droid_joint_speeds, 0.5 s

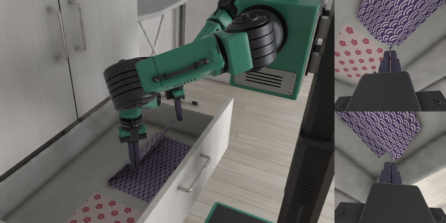R joints 73 38 -118 102 69 -63 28, 386 -155 656, -10 -9 -99, 71 -71 -1, 2. L joints 73 40 -118 102 69 -64 27, 387 163 656, -10 10 -99, -71 -71 0, 2. Torso joints 706. Camera -77 839 1369, 39 -75 -53, -89 -46 0

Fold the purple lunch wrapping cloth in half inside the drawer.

[-0.29, -0.07, -0.11, -0.11, -0.31, 0.20, 0.19, 0.95, -0.29, -0.07, -0.10, -0.14, -0.28, 0.21, 0.15, 0.97, 0.000]
